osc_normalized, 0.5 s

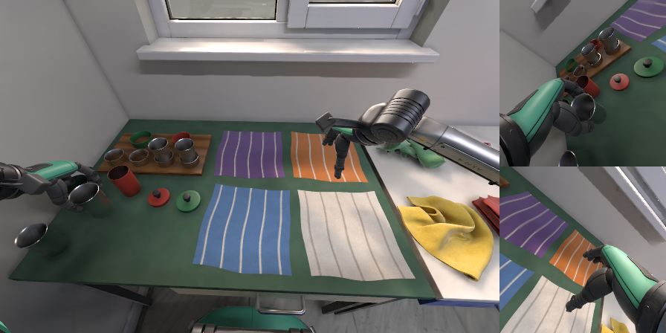R 495 -199 943, 0 0 -100, 100 0 0, 96, tips 15 -12 123, 21 106 124, 4 106 125, -13 107 122, -28 104 102. L 369 408 915, 0 0 -100, -100 0 0, 50, tips 15 -14 124, 24 -80 125, 6 -79 125, -10 -42 57, -22 -42 52. Base. Camera 129 3 1310, 66 3 -75, 4 -100 0

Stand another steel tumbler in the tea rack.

[0.000, 0.000, 0.000, 0.000, 0.000, 0.000, -1.00, 0.000, 0.000, 0.000, 0.000, 0.000, 0.000, 0.000, 0.000, 0.000, 0.000, 0.000, 0.000, 0.000, 0.000, 0.000, 0.461, 0.013, 0.263, 0.000, 0.000, 0.000, 0.26, 0.000, 0.000, 0.000, 0.000, 0.000, 0.000, 0.000, 0.000, 0.000, 0.002, -0.011, -0.005, 0.000, 0.000, 0.000, 0.000, 0.000, 0.000]
